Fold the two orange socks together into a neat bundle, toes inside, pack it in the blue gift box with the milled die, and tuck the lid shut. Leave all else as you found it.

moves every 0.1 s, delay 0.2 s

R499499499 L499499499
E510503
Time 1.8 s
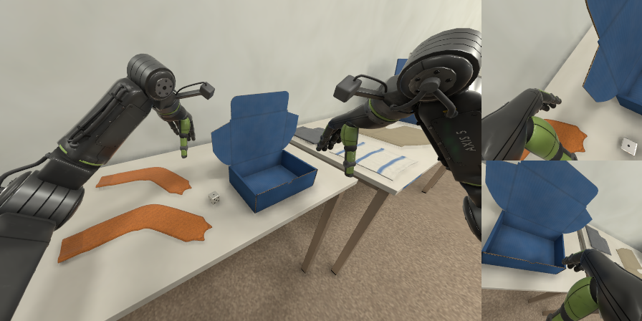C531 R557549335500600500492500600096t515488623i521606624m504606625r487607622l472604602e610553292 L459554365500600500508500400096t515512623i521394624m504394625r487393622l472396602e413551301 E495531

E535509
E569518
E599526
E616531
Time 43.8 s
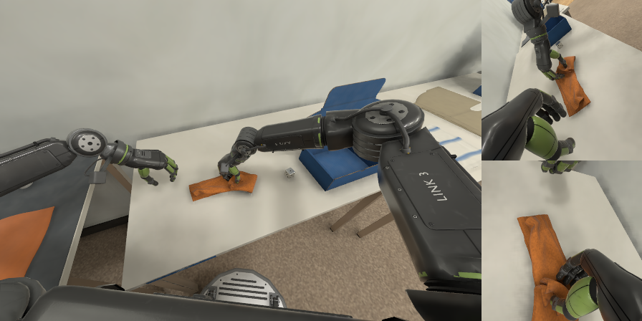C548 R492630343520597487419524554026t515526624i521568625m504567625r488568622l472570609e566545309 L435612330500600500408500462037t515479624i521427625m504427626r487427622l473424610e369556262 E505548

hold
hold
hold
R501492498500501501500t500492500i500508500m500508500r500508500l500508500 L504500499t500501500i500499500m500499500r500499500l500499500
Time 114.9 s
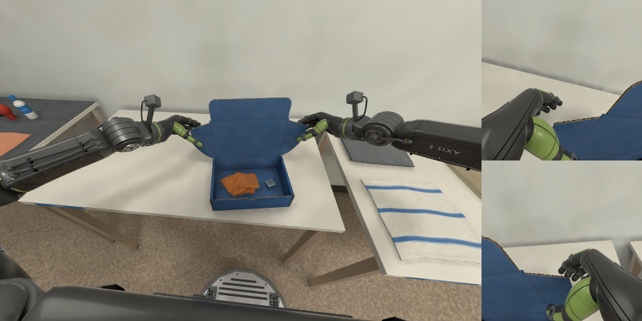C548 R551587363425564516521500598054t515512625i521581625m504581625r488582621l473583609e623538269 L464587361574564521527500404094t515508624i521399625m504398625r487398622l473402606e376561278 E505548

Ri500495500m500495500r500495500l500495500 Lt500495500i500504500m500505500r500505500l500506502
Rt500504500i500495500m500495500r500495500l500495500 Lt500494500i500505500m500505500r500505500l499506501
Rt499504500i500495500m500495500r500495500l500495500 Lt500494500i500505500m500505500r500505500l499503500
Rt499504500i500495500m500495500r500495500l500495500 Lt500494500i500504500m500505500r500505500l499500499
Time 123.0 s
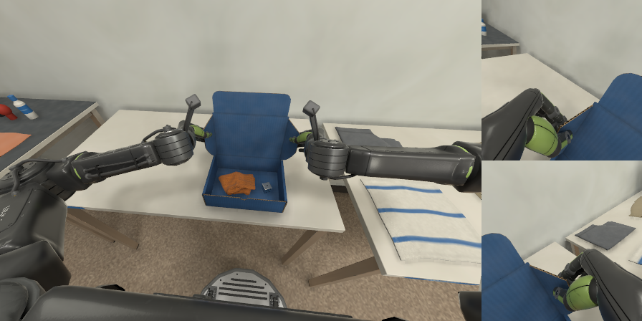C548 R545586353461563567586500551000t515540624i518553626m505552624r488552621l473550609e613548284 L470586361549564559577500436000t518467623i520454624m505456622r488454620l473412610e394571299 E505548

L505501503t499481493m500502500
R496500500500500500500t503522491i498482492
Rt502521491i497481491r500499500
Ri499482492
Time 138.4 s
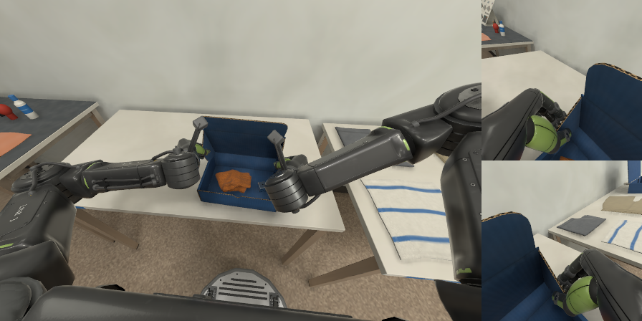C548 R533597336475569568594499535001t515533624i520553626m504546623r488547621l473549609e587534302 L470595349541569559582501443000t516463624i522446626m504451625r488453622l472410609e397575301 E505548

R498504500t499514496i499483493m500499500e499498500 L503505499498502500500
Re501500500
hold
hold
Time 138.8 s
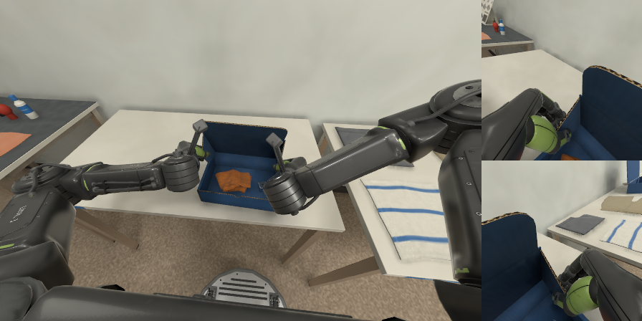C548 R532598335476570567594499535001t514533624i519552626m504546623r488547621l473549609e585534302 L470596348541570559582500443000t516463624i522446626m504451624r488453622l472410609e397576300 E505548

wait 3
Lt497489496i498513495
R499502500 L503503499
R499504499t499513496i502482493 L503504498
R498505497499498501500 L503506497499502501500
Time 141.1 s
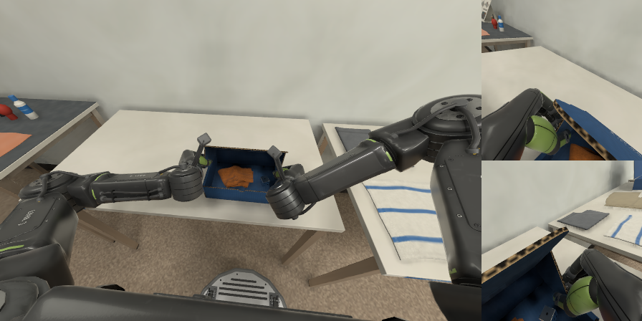C548 R534609337474570566593499538000t512533624i517551625m504545623r488547621l473549609e586540303 L470605347541570559582501442000t515464624i521447626m504451624r488453622l472410609e397580298 E505548

R500500501 L503503501
hold
hold
Rt500511497
Rt500504499i502494498
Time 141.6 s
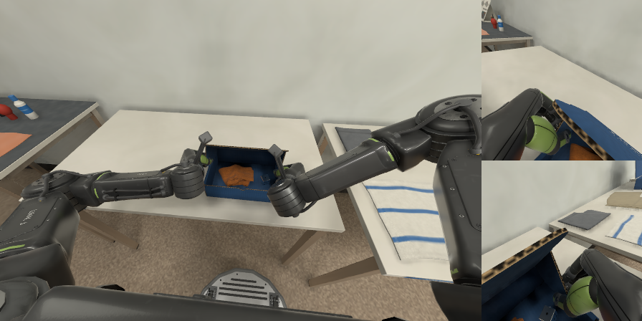C548 R534609339473570566592499538001t512532624i517551625m504545623r488547621l473549609e587539303 L471605348541570559582500442000t515464624i522447626m504451624r488453622l472410609e398580298 E505548

Rt500499500i500501500m500501500r500501500l500501500
Rt500498500i499504501m500503500r500503500l500503500
Rt500496499i498508501m500506500r500506500l499505500
Rt501486500i498522499m499523503r500522500l498522501
Rt502473499i499536496m499533502r500534501l500527501
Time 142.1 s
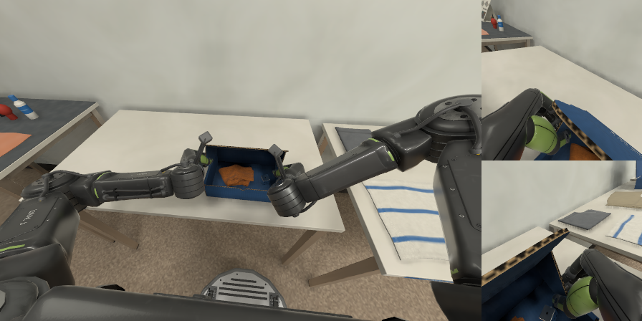C548 R534609339473570566592500539005t512529624i517552626m504546623r488548621l473550609e587539303 L471605348541570558582500442000t515464624i522447626m504451624r488453622l472410609e398580298 E505548

Rt502468501i504547492m499535502r500536501l500534499
Rt502474499i504541496m500533501r500531501l500531494
Rt501484498i504520500m501522501r500521499l500524492
Ri502502502m501517499r500513499l501513494
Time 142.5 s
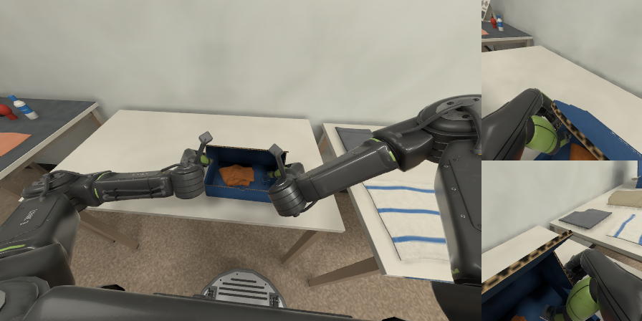C548 R534609338472571565592500539065t514504625i516587623m503579626r488581623l471579611e587539302 L471605348541570558582500442000t515464624i522447626m504451624r488453622l472410609e398580298 E505548

Rr500509499l501507496
Ri501498501
Rl500502499
hold
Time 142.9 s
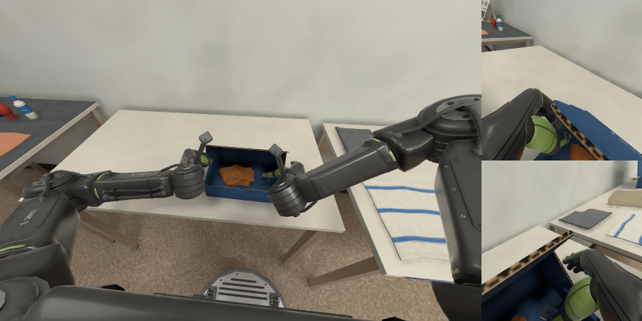C548 R534609338472571565592500539096t515488623i520606624m504605626r488604622l472603603e587539302 L471605348541570558582500442000t515464624i522447626m504451624r488453622l472410609e398580298 E505548

hold
Lt498488496i498513494
hold
hold
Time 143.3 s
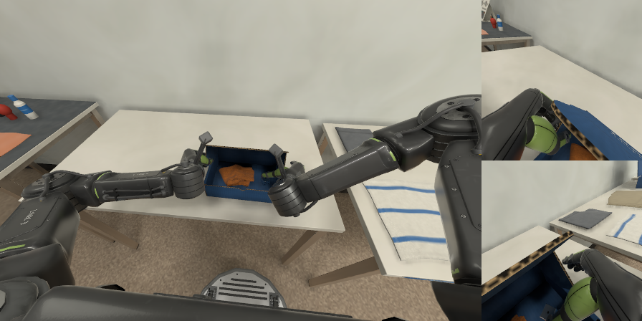C548 R534609338472571565592500539096t515488623i521606624m504606625r488607622l472605602e587539302 L471605348541570558582500442000t515464624i522447625m504452624r488453622l472410609e398580298 E505548

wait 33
R509499494
R520499489500499500500
R530497485499498500500
R537495485498496499500
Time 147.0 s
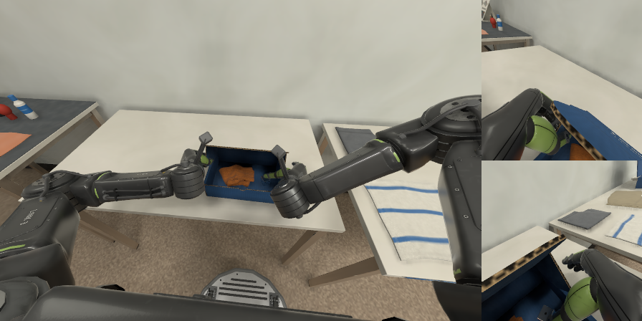C548 R537609337472571565592500539096t515488623i521606624m504606625r488607622l472605602e589539301 L471605348541570558582500442000t515465624i522448625m504452624r488453622l472410609e398580298 E505548

R540491492496493499500
R539487501494491498500e554488449
R528484508493489498500e546495450 Le499497501
R516483513492488498500e532498460
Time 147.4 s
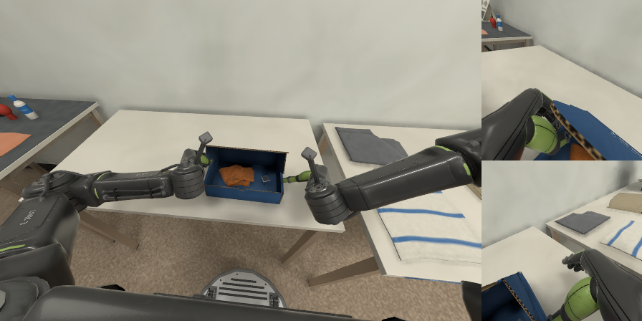C548 R552606333468574559588501547096t515488623i521606624m504606625r488607622l472605602e605535290 L471605348541570558582500442000t515465624i522448625m504452624r488453622l472410609e398580298 E505548

R508481517492487498500e519497471
R504479520492487497500e512497480
R502477522493487497500e507499488
R500477522493488498500e502496495 Lt499488496i498513494m500501500
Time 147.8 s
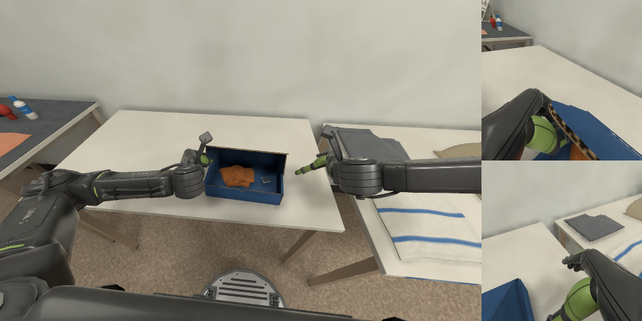C548 R558599339461581544579505562096t515488623i521606624m504606625r488607622l472605602e620533272 L471605348541570558581500442000t515465624i522448625m504452624r488453622l472410609e397579298 E505548

R498478521492488498500
R495480519492487498500
R492484516493487498500
R489488513493487497500
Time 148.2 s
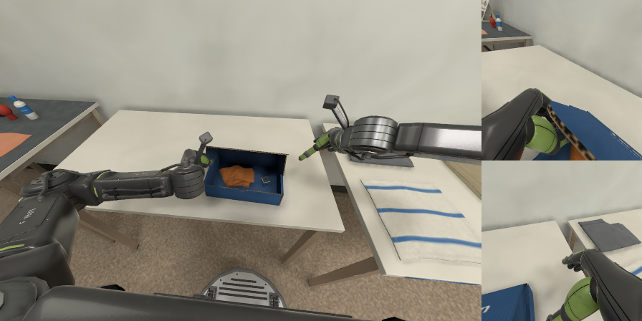C548 R558591347457586526566511574096t515488623i521606624m504606625r488607622l472605602e620530269 L471605348541570558581500442000t515465624i521448625m504452625r488453622l472410609e397580298 E505548

R485492512493487497500
R480496512493488498500
R476498514492488498500
R474497515492487498500
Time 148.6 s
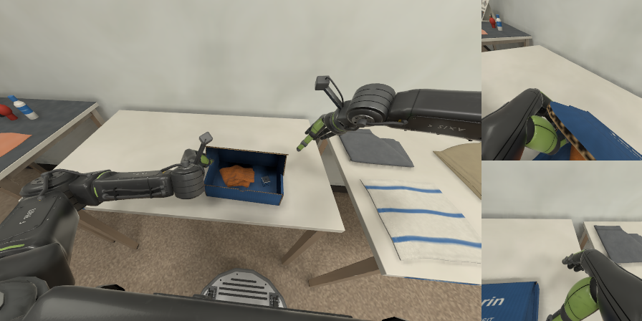C548 R552587353456590508551518584096t515488623i521606624m504606625r488607622l472605602e616526274 L471605348541570558581500442000t515465624i521448625m504452625r488453622l472410609e397580298 E505548

R471497516493487498500
R469498517493488498500
R468498517493488498500
R468499516493488498500
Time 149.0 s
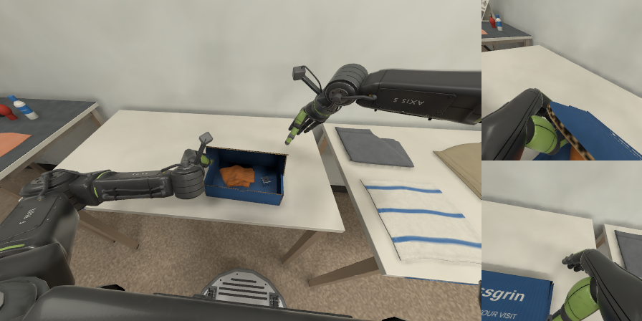C548 R541586359459590489536527589096t515488623i521606624m504606625r488607622l472605602e606525285 L471605348541570558581500442000t515465624i521448625m504452625r488453622l472410609e398580298 E505548

R467501516494490498500e461504525
R465503517495492498500
R462506517497493499500
R462511516498495499500
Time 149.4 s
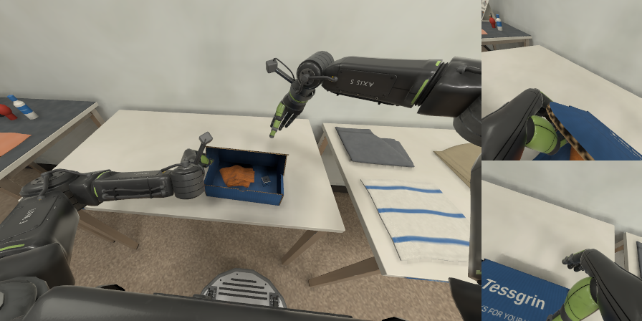C548 R527586366465590473522536591096t515488623i521606624m504606625r488607622l472605602e591526296 L471605348541570558581500442000t515465624i521448625m504452625r488453622l472410609e398579298 E505548

R463515512498496499500
R464517508498496500500
R471520500498496500500
R480522493498496499500
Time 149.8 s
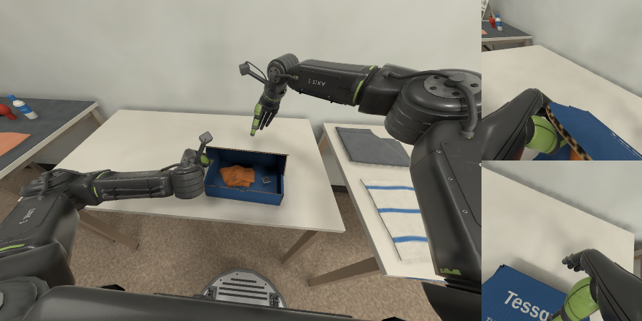C548 R511592372468589466515540590096t515488623i521606624m504606625r488607622l472605602e573532305 L471605348542570558581500442000t515465624i521448625m504452625r488453622l472410609e398579298 E505548

R491519488
R498514486500499500500
R502507490
hold
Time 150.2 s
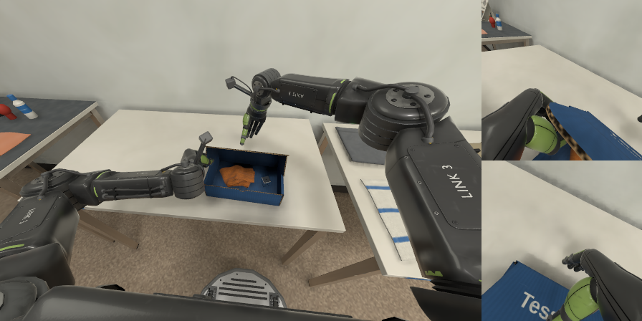C548 R504600370471588462511542590096t515488623i521606624m504606625r488607622l472605602e565537308 L471605348542570558581500442000t515465624i521448625m504452625r488453622l472410609e398579298 E505548

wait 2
Lt499493499i500506498
Lt500499500i500500501m500500501
Lt500502500i500498500m500498500r500498500l500498499
Lt500504500i500496500m500496500r500495500l500496498
Lt499511500i500487500m500480502r499486500l500491496
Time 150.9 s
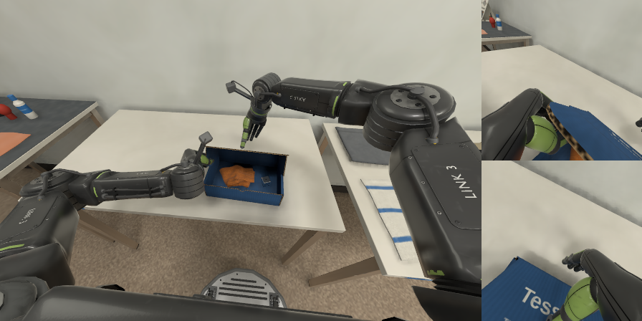C548 R504602368471588462511542590096t515488623i521606624m504606625r488607622l472605602e567537308 L471605348542570558581500442002t515466624i521447626m504451625r488453622l472410609e398579298 E505548

Lt500523500i500473499m500474501r499469502l499486493
Lt500531500i500469500m500467500r497462501
Lt500533499i500465500m500468500r498463500l500492496
Lt500523499i500473499m500475501r500473499
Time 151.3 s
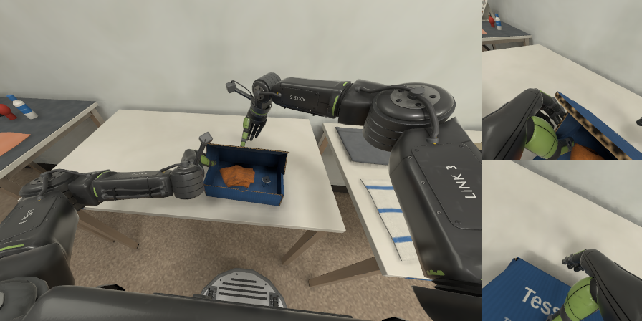C548 R504602368471588462511542590096t515488623i521606624m504606625r488607622l472605602e567537307 L471606348542571557581500441039t515482625i521427625m504429626r487430623l472402606e398579298 E505548

Lt500513498m500481499r501487499
Lr502491499
hold
hold
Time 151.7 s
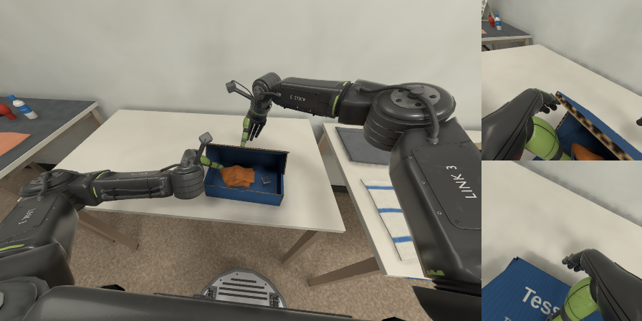C548 R504602368471588462511543590096t515488623i521606624m504606625r488607622l472605602e567537307 L471606348542571557581500441096t515511623i521395625m504397626r486398622l472396602e398579298 E505548

Lm500499500
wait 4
L502498499
hold
hold
hold
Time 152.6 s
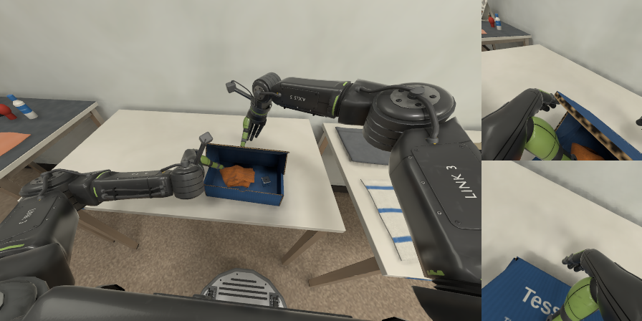C548 R504602368471588462511543590096t515488623i521606624m504606625r488607622l472605602e567537307 L472605348542571557581500441096t515512623i521395624m504394626r487393622l472396602e398579298 E505548

R501499499t500500499 L501499498
R503499500 B499500502
R505499500500501500500 B498500504
R507499501500502500500t500501500 B498500506
R509499501501502500500t500502501 B497500508
R511499502501502500500t500503501 B496500510
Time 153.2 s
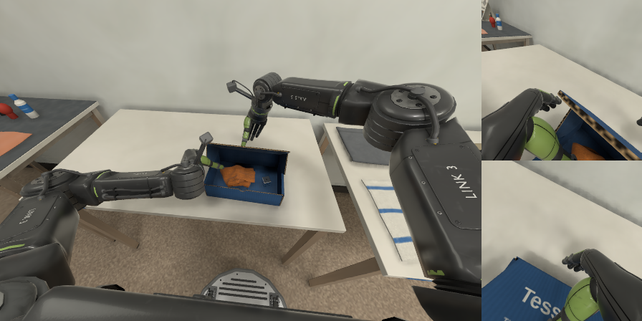C548 R504602368471588462511543590096t515488622i521606624m504606625r488607622l472605602e567537307 L472605347542571557581500441096t515512623i521395624m504394626r487393622l472396602e398579298 E505548

R513499502500502500500t501505501 B495500511
R515499503500503500500t501505501 B495500513
R517499504501503500500 B494500515
R519499504501503500500t500501500 B493500517
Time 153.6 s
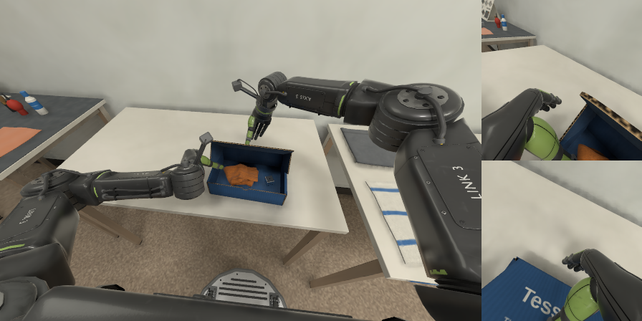C548 R509602370470588463514543589096t515490623i521606624m504606625r488607622l472605602e570537307 L472605347542571557581500441096t515512623i521395624m504394626r487393622l472396602e398579298 E505548

R520499504500504500500t499500500 B493500518
R521499503500504500500 B492500519
R523500504500504500500 B492500520
R523500503501504500500t500499500e510497497 B491500521
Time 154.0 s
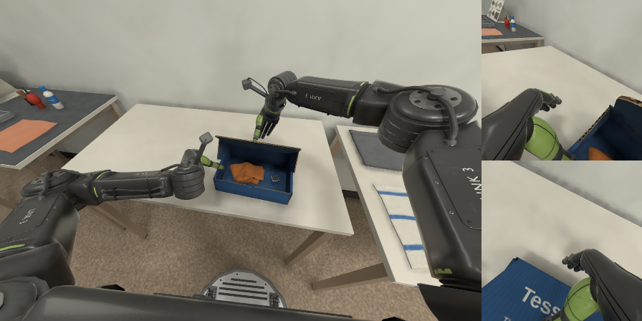C548 R516601372468588465518543589096t516493623i521606624m504606625r488607622l472605602e574537306 L472605347542571557581500441096t515512623i521395624m504394626r487393622l472396602e398579298 E505548

R525499504501505500500e511497496 B491499523
R525499503500505500500 B491499523
R526499503500505500500 B491500524
R527499503500504500500t500501500 B490500524
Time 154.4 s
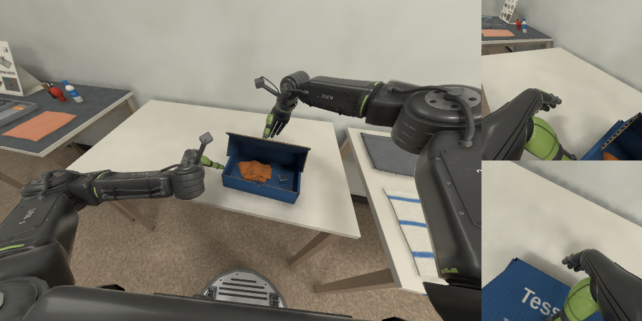C548 R526602374465588467524542587096t516492623i521606624m504606625r488607622l472605602e579537304 L472605347542571557581500441096t515512623i521395624m504394626r487393622l472396602e398579298 E505548

R527499502500504500500t500501500 B490500524
R526499501501505500500 B490500524
R527499501501505500500t499500500 B490500524
R526500501500505500500 B491500524
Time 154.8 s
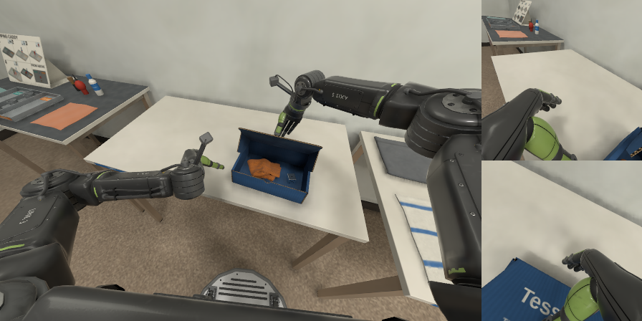C548 R537602376463588469530543585096t516493623i521606624m504606625r488607622l472605602e585537302 L472605347542571557581500441096t515512623i521395624m504394626r487393622l472396602e398579298 E505548

R526500500500505499500 B491500523
R525500500500504499500 B491499523
R524499499501504500500 B491499522
R523499499501504500500 B491500521
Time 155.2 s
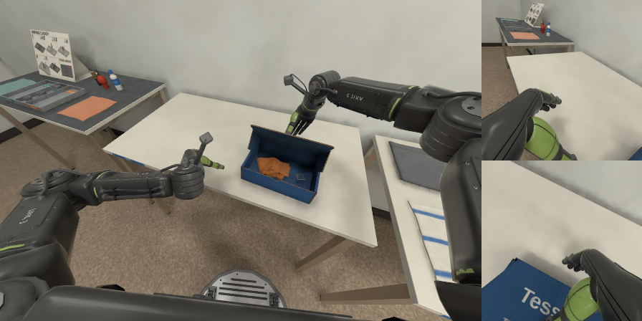C548 R548602377461588472536543583096t515492623i521606624m504606625r488607622l472605602e590538300 L471605347542571557581500441096t515512623i521395624m504394626r487393622l472396602e398579298 E505548

R522499499500504500500 B492500520
R520499498500504500500 B493500519
R518499498501504500500 B493500517
R517499499501503499500 B493500516
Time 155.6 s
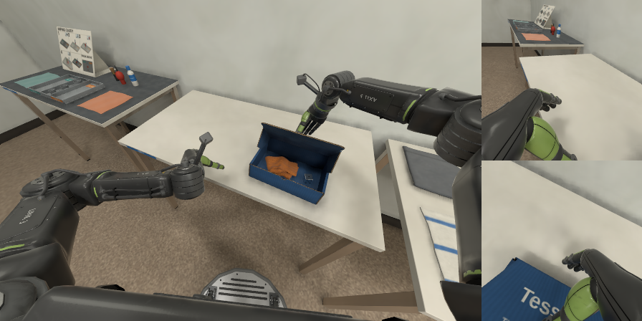C548 R558602377459588474541543580096t516493623i521606624m504606625r488607622l472605602e595538298 L471605347542571557581500441096t515512623i521395624m504394626r487393622l472396602e398580298 E505548

R515499498500503499500 B494500514
R513500498500502500500 B495500512
R511500498500502500500 B496500511
R509500498500502500500 B497500509
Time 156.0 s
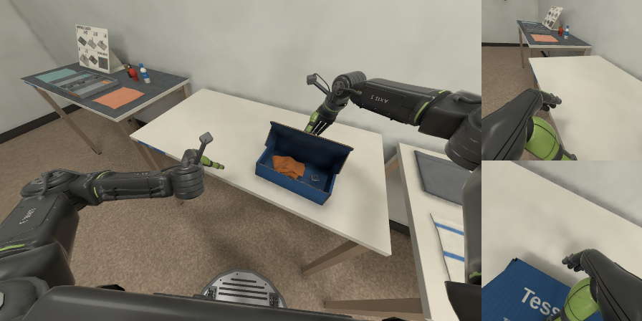C548 R566602377458588477545542578096t515493623i521606624m504606625r488607622l472605602e598538296 L471605348542571557581500441096t515512623i521395624m504394626r487393622l472396602e398580298 E505548

R507499498 B497500507
R505499498501501500500t501500500 B498500505
Re500497500
R501499499
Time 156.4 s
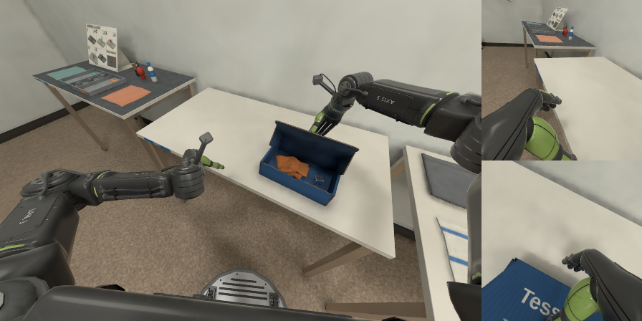C548 R570602377457588477547543577096t515492623i521606624m504606625r488607622l472605602e600539294 L471605348542571557581500441096t515512623i521395624m504394626r487393622l472396602e398579298 E505548

hold
hold
hold
Rt500501500
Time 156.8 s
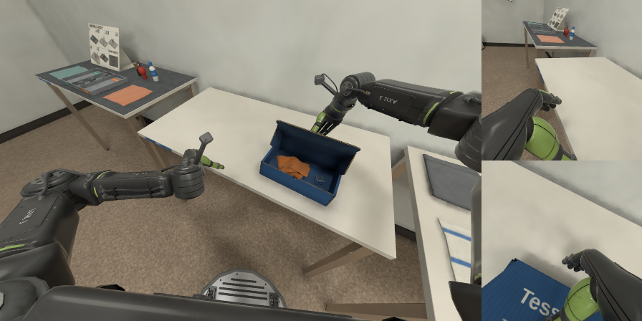C548 R571602377457588478548542577096t516492623i521606624m504606625r488607622l472605602e600538294 L471605348542571557581500441096t515512623i521395624m504394626r487393622l472396602e398579298 E505548

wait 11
Rt499501501
hold
hold
Rt499500500
Rt499499499
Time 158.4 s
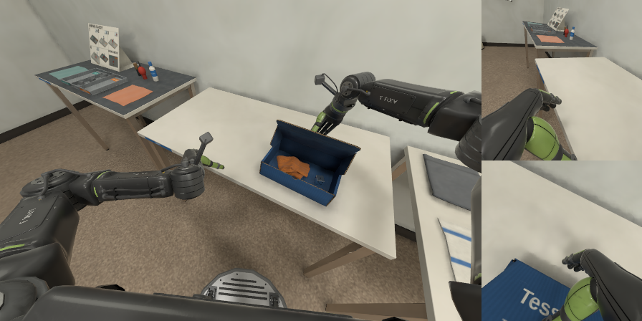C548 R571602377457588478548542577096t516493624i521606624m504606625r488607622l472605602e600538294 L471605347542571557581500441096t515512623i521395624m504394626r487393622l472396602e398579298 E505548

hold
hold
Rt499500500
Rt499500500
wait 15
R500499498500500500500 L504497497502502502500t500485502i500510501m500511500r500510500l501508504
R500500498499500500500 L508495495505504504500t500483502i500512501m500512500r500512500l501509505
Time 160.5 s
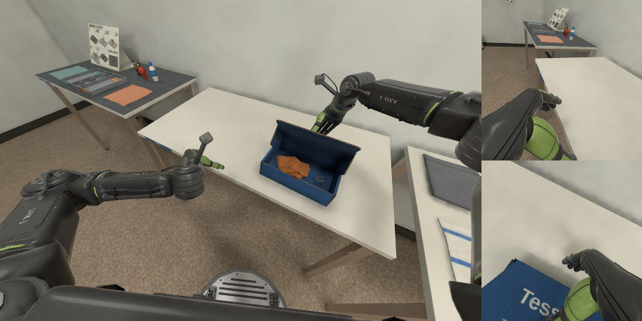C548 R571602377457588478548542577096t516493623i521606624m504606625r488607622l472605602e600538294 L471605347542571557581500441096t515512623i521395624m504394626r487393622l472396602e398579298 E505548

R500500497499500501500 L513493493507506506500i500513500m500511499r500511499l500508504
R499501497498500501500 L516492492508507507500t500491500i500511500m500511500r500511500l500509503
R498501497498500501500 L518491490509508508500t500493499i500510500m500512500r500512500l500510502
R498501497498500501500 L517492490509508508500t500497500i500501500m500501500r500507500l500505501
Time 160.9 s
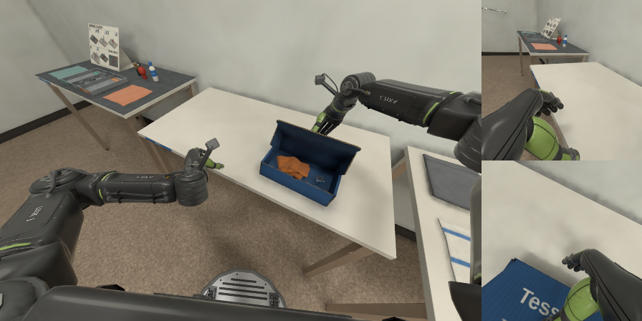C548 R571602376456587477547544576096t516493623i521606624m504606625r488607622l472605602e600538294 L476603346541569560577510436073t515496625i521409625m504406625r487406622l472405607e400580299 E505548

R499501497498501501500 L518492491509508508500t500499500i500503500m500503500r500503500l500503500e513498510
R499501497 L519491492509508508500t500496500i500503500m500502500r500501500e514496511
R499501497498500501500 L519491492509508508500t500489499i500507500m500506500e514497510
R499502497498500501500 L519492492509508507500t500499500i500501500m500501500r500501500e514498509
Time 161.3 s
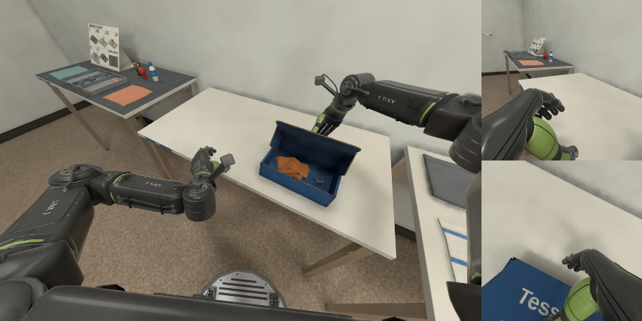C548 R570603375455585474547548574096t515492623i521606624m504606625r488607622l472605602e599539295 L483600342540566564566527430062t515491625i521415626m504413625r487415622l472414609e406580303 E505548

R498502497498500501500 L519492492509508507500m500501500e514497509
R498501497 L519492492509508508500t500505500e515496509
R499501497499501500500 L520491493509508508500i500499500e516496509
R499502497498501501500 L520491493509508508500e513494510
